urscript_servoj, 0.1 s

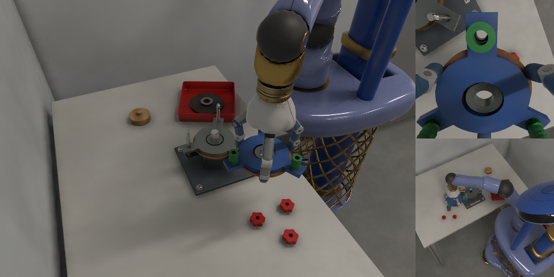R joints -56 28 -15 82 8 71 -81, 411 366 166, 0 1 -100, -52 85 1, 99, tips 0 -59 147, 50 29 147, -49 27 147. Torso joints 498. Camera 673 758 647, -25 -68 -69, -94 35 -1
servoj([-0.9852, 0.4902, -0.2607, 1.4268, 0.1336, 1.2365, -1.4072])
rq_move(78)
set_thumb([0.000, -0.059, 0.147])
set_index([0.050, 0.029, 0.147])
set_middle([-0.049, 0.027, 0.147])
set_torso([0.498])

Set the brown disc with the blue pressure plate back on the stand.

servoj([-0.9375, 0.4144, -0.3074, 1.5218, 0.1321, 1.2255, -1.5073])
rq_move(104)
set_thumb([0.000, -0.020, 0.139])
set_index([0.001, 0.000, 0.130])
set_middle([0.000, 0.001, 0.129])
